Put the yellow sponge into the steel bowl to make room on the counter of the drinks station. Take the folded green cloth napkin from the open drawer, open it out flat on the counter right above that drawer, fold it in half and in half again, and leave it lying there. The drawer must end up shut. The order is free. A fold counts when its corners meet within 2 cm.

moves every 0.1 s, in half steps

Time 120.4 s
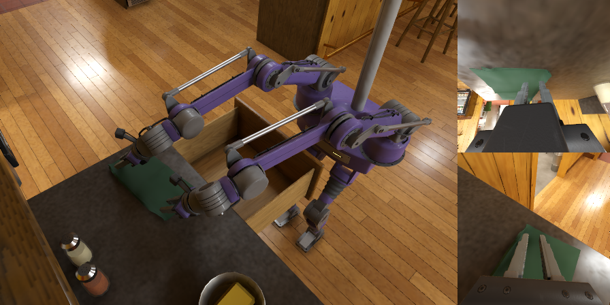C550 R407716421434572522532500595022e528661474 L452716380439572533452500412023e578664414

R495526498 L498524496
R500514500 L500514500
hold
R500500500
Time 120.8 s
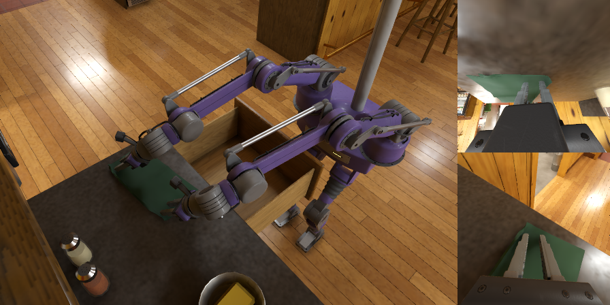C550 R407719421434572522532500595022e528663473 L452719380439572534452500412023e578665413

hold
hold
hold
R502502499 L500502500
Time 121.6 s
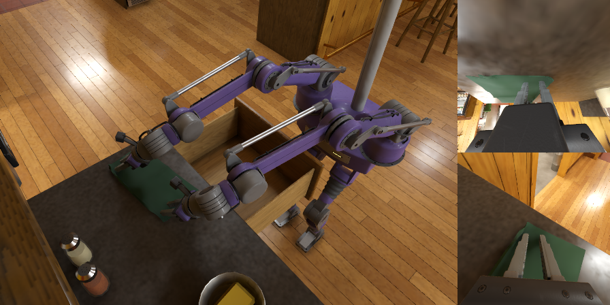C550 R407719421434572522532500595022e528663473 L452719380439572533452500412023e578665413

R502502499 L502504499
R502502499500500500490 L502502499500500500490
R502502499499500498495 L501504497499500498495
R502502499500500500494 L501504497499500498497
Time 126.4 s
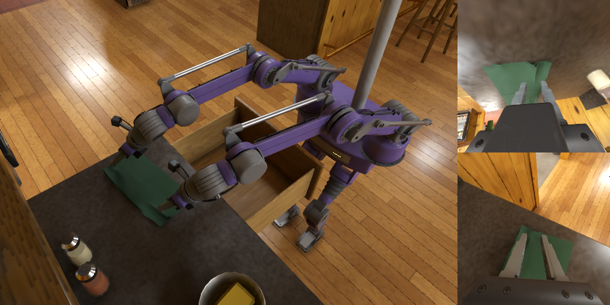C550 R407710420440579511544520588029e527660476 L452710378443580520445481419030e578660417

R511496512458544488500 L511496512457540491500
R513496516457544486500 L513494516459540490500
R513496516459546485497 L515496515459540490497
R515496515459546485497 L515496515458540488497
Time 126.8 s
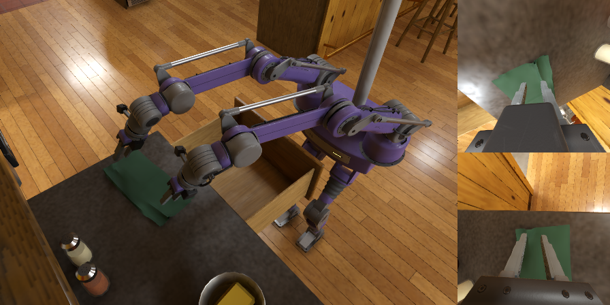C550 R410709423451587504572538558029e526658479 L455709381453588508422464449030e577658421

R513496516458544488500 L514498513458538488500
R513496516458544488500 L513496516459538490500
R513496516459544485500 L513496516459540490500
R513498516459544485500 L514498513459540490500
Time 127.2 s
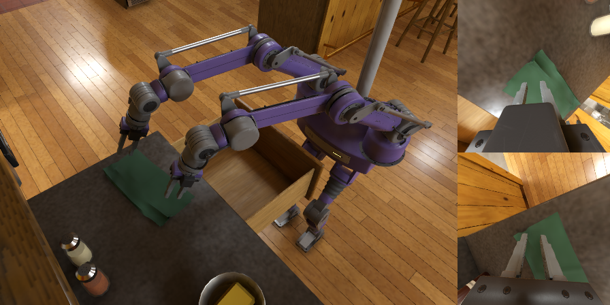C550 R413708426458590490589543517026e528650485 L458708384460592493409460487027e579651427

R512500514460544487500 L512500514459540490500
R514500513458544488500 L514500513457540491500
R512500514459544485500 L512500514459540490500
R514504518460546485500 L515502517461540486500
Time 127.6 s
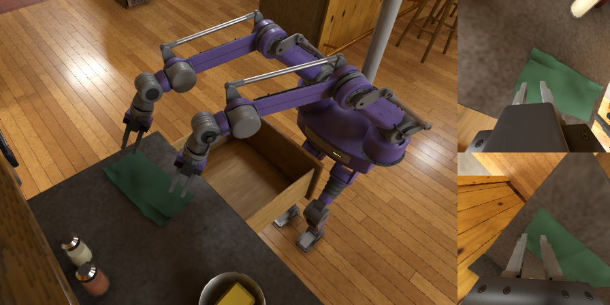C550 R416708429461589476591533474026e531641491 L461708388462589476409468527027e583643433

R517508520463546481500 L516508519464542483500
R519514519466546477500 L517514520465546480500
R517518520468544478500 L519518519468544478500
R513518516475536482500 L515518517474536480500
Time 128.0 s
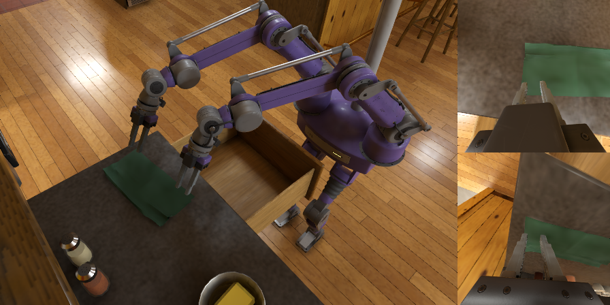C550 R420712434464587466579509439026e535636496 L465711392465587466421492560027e586638437

R510514511481526485500 L510514511481526485500
R505508506489514492500 L505508504491514491500
R504502503496504497500
R502500499 L500500500500500500500
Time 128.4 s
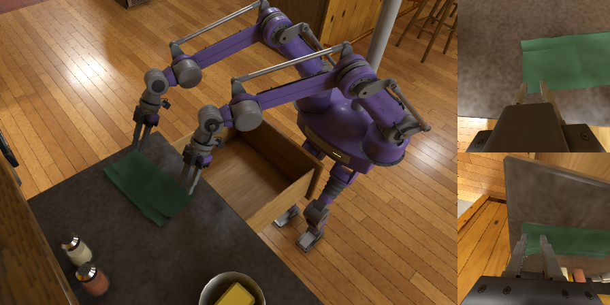C550 R421713435465586463573500432026e535635498 L466713393466587463426500568027e586638438

hold
R500502500 L499502503
R498514501 L503514505
R496526500502498499500 L505526509
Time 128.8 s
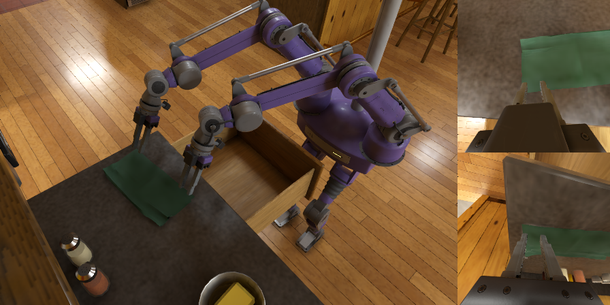C550 R421715435466586463573500432026e535635497 L466715393466586463426500567027e586637438

R497530499 L504530507
R500526500 L502528504
R500514500 L500516500
R500504500
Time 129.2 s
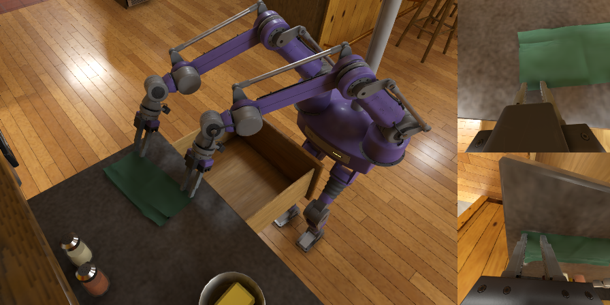C550 R420719435466587463574500433026e533637497 L466719394466586463426500567027e585638438

R500500500500500500497
hold
hold
hold
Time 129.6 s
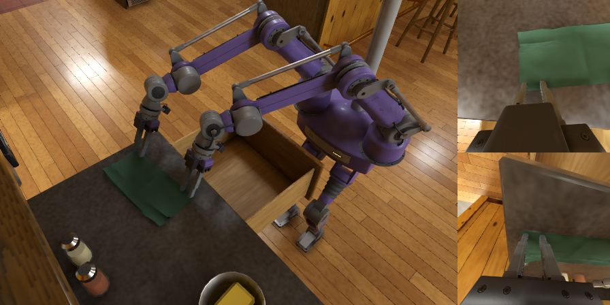C550 R420719435466587463574500433023e533637497 L466719394466586463426500567027e585638438

hold
hold
R500502500 L500502500
R500504500500500500503 L500506500
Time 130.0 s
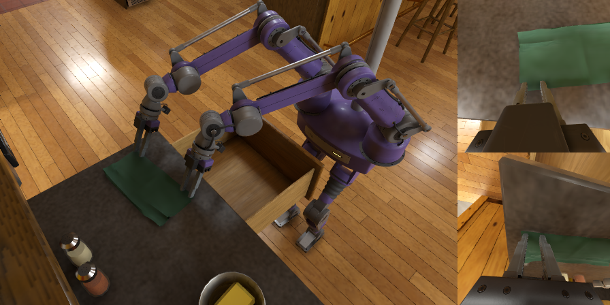C550 R420719435466587463574500433023e533637497 L466720394466586463426500567027e585638438

R500504500 L500506500
R500504500 L500508500
R500504500500500500495 L498506501502500499491
R503504496 L496506502
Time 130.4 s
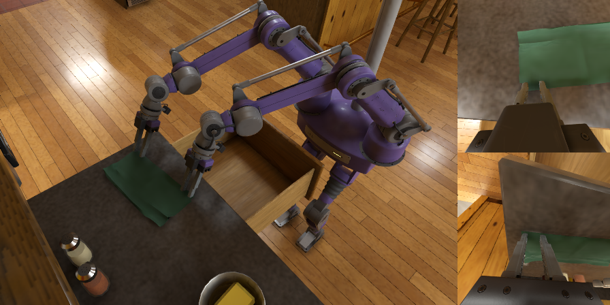C550 R421719435466586463574500432023e533637497 L466720394466586463426500567018e585638438

R504506495502500499490 L495504503500500500490
R502506495502500499493 L493504504
R502504495500500500492 L493506504500500500494
R502504495 L493504504
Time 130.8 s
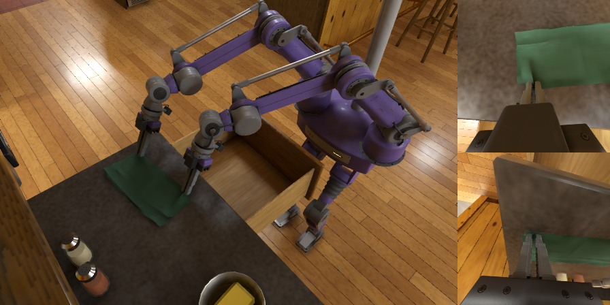C550 R422719434466587463574500432007e534636497 L465720395466586463426500567005e585639438

R504506495500500500495 L495504503502500499495
R504506495 L493504504
R503506496
L496504502
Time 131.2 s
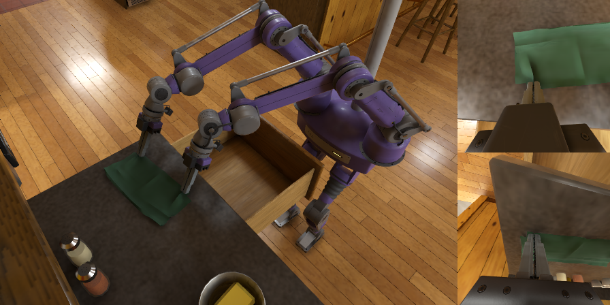C550 R422719433466586463574501432001e535636496 L464720396466586463426500568002e584639439

hold
hold
R492488489501500497500 L489488492
R481470476 L481468481
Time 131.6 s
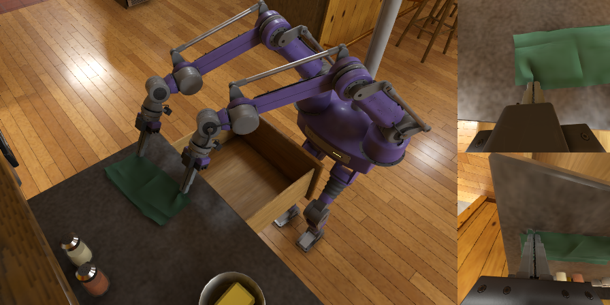C550 R421717432467587464574500432001e534636496 L463717395466587463426500568002e584640438

R468454465 L471452466499500498500
R462444457 L462444457
R459442451 L457440452
R456442451 L457440452497502504500
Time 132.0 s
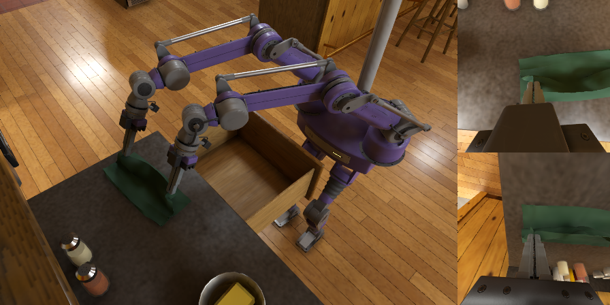C550 R413706422467587464574500432001e528645492 L455705386467587463426500568002e577649435

R457440452492500511500 L459440451494502514500
R459438451486500521500 L459440451489500526500
R462436452483500527500 L462436452485500532500
R462442452482500530500 L462440452485500532500
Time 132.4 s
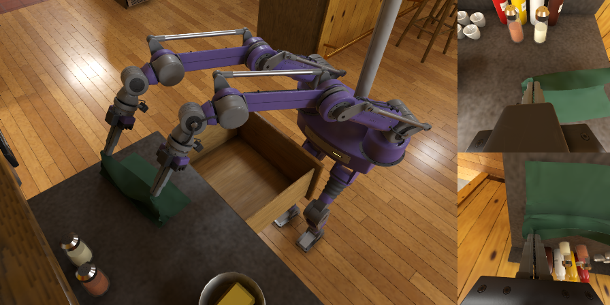C550 R404692412455578456574505432001e523655488 L446692375452576457427492568002e574655432

R461456455481500528500 L463456454486500530500
R466474461484500522500 L466474461488500524500
R486504482493500508500 L485504483496500509500
R507532505503500494500 L505532506503500494500
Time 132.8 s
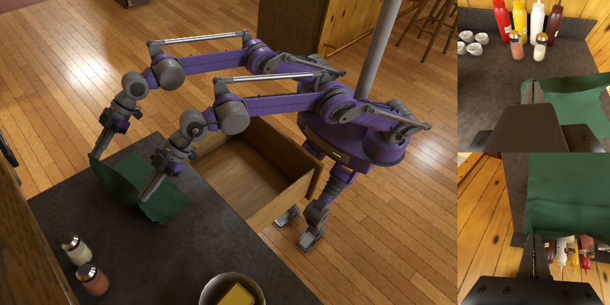C550 R399690406447569450573507432001e523655487 L441689369443568453428487569002e575655431

R526548527513500482500 L526548527509500479500
R536552540519500472500 L536554540514500470500
R540554547520500469500 L542556546515500468500
R540556547518500470500 L542556546514500470500
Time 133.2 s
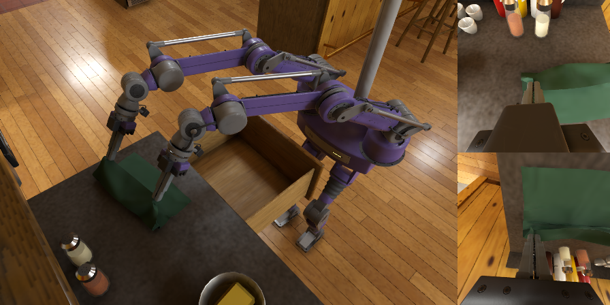C550 R407701414462583460574502432001e523655487 L449701378458582460427496568002e574655432

R538556543512500480500 L538556543510500477500
R536554540 L536554540506500486500
R535546536 L534546534
R530538532502500499500 L530538532501500497500
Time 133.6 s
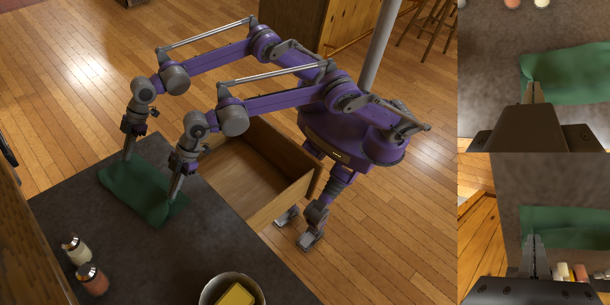C550 R415712423466587463574500432001e528646491 L457712386466586463427500568002e578648435

R526534527 L526532527
R520528526 L521528523
R513516516 L512516514
hold
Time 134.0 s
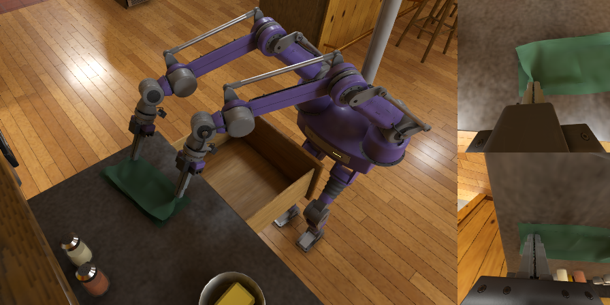C550 R419717427467587463574500432001e531641494 L460716390466586463427500568002e581643436

hold
hold
hold
hold
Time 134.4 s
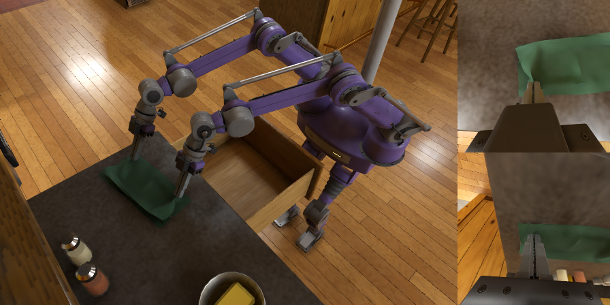C550 R418717427467587463574500432001e531641494 L460716390466587463427500568002e581644436

R506508508 L508510507
R513514516498500501510 L514518513501500502510
R508514516498500501506 L514514510501498502506
R501508511500500500512 L511508503502498499512
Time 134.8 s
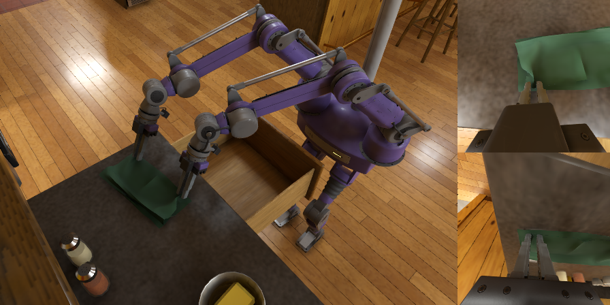C550 R420719429466586463574500432010e532639495 L463719392466586463426499567006e583641437

R494506505 L507506496
R492504506500500500514 L505504493500500500521
R493500508 L507500492
R493502508 L509500491
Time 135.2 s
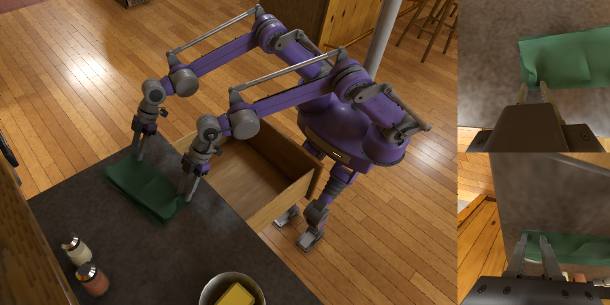C550 R419719431466586463574500432025e532639495 L464719390466587463426499567026e583641437

R493502504
hold
hold
hold
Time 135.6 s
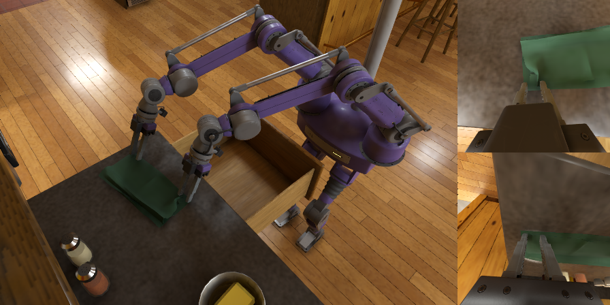C550 R418719431466586463574500432025e531640495 L465719390466587463426499567026e584640436

hold
L495490498499502498497
L487482498499502498495
L480488497
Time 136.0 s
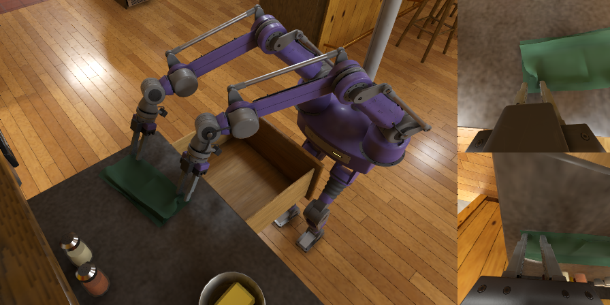C550 R418719431466586463574500432025e531640495 L463717390466587463427500568021e583641436

L476500497
L481510499
L491514500
L498510501
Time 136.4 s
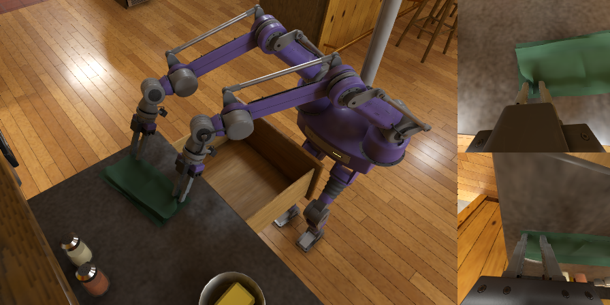C550 R418719431466587463574500432025e531640495 L460719389466587463427500568021e580645436

hold
hold
L498500501500500500490
hold
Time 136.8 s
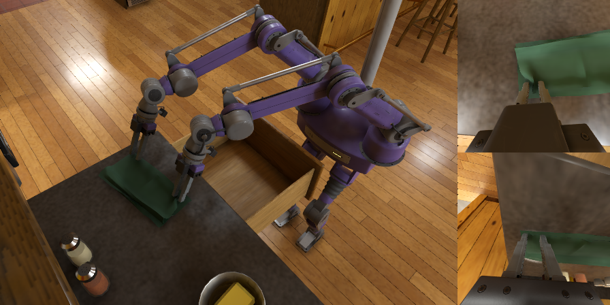C550 R418719431466586463574500432025e531640495 L460719389466587463427500568012e580645436

L499500498
hold
L499502498500500500494
L500502500500500500494
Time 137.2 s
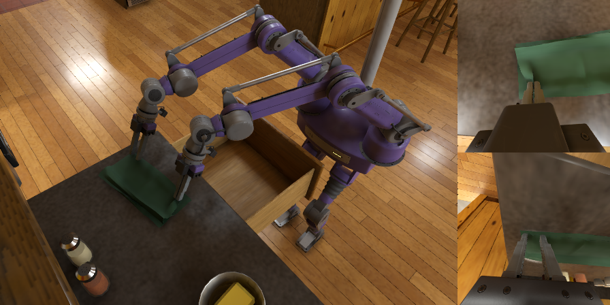C550 R418719431466586463574500432025e531640495 L460719389466587463427500568002e580645436

L500500500
hold
hold
hold
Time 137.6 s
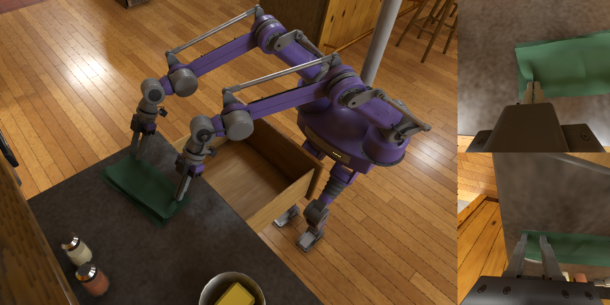C550 R418719431466586463574500432025e531640495 L460719389466587463427500568002e580645436

hold
hold
hold
hold
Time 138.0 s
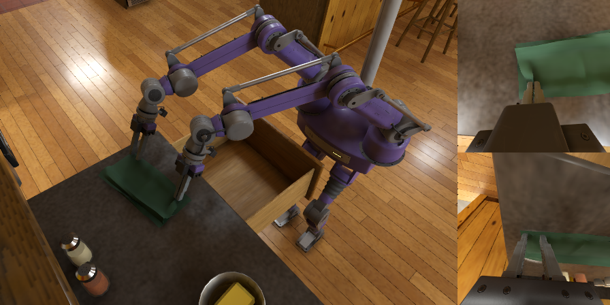C550 R418719431466586463574500432025e531640495 L460719389466587463427500568002e580645436

hold
hold
hold
hold
